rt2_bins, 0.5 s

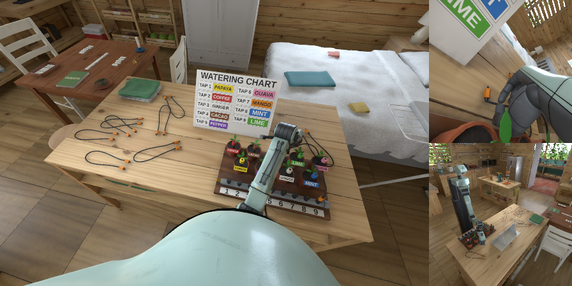R 682 -221 847, -6 -31 -95, 96 -28 4, 0, tips 22 43 129, 25 64 131, 8 53 89, -13 48 80. Base. Camera 102 18 1548, 59 15 -79, 25 -97 0

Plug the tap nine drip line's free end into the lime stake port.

0 128 128 128 128 128 128 255 128 131 127 128 126 127 128 128 127 128 128 126 128 128 128
